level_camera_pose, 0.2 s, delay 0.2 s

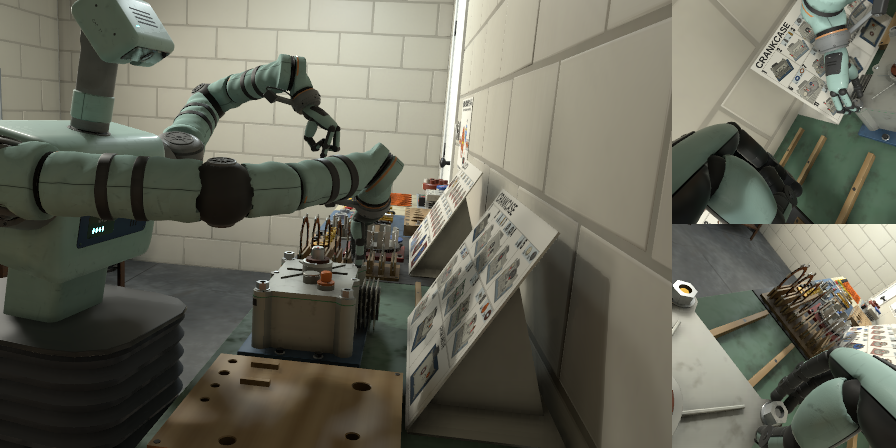R 57 265 1087, 0 100 0, -2 0 100, 22, tips 13 22 104, 18 57 105, 3 57 105. L -24 98 1287, 0 100 0, -89 0 46, 0, tips 18 -37 67, 14 -40 105, 5 -37 62. Camera 1241, 1 18 98, 100 -6 0
R514566522500600500498500600022t500500500i500500500m500500500 L494525572500600500411500546000t500500500i500500500m500500500

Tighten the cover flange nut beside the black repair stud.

R513561514500600500508500600023i501500500 Li500499500
